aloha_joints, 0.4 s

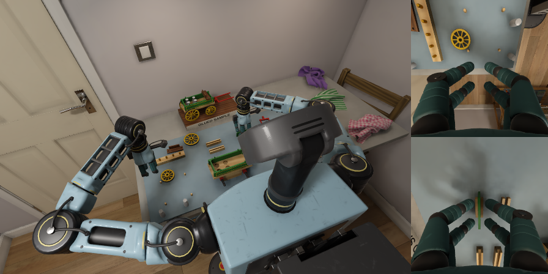R joints 84 32 -89 73 -94 86 42, 565 -173 841, 0 1 -100, -100 0 0, 16, tips 19 -16 131, 19 16 131, -19 16 131, -19 -16 131. L joints 113 73 -98 118 -78 99 -136, 402 297 985, 0 0 -100, -100 2 0, 15, tips 19 15 131, 19 -16 131, -19 -16 131, -19 16 131. Torso joints 625. Base. Camera -100 190 1629, 66 -16 -74, -33 -94 -8
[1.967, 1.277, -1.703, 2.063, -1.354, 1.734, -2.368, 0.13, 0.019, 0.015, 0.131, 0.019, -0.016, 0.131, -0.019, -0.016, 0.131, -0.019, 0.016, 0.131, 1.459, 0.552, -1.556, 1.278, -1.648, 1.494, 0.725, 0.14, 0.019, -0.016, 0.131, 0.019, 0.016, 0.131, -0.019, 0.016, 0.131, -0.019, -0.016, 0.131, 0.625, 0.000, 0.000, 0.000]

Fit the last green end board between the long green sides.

[1.967, 1.277, -1.703, 2.062, -1.354, 1.734, -2.369, 0.13, 0.019, 0.016, 0.131, 0.019, -0.016, 0.131, -0.019, -0.016, 0.131, -0.019, 0.016, 0.131, 1.458, 0.546, -1.556, 1.272, -1.648, 1.493, 0.725, 0.00, 0.019, -0.007, 0.131, 0.019, 0.008, 0.131, -0.019, 0.008, 0.131, -0.019, -0.007, 0.131, 0.625, 0.000, 0.000, 0.000]
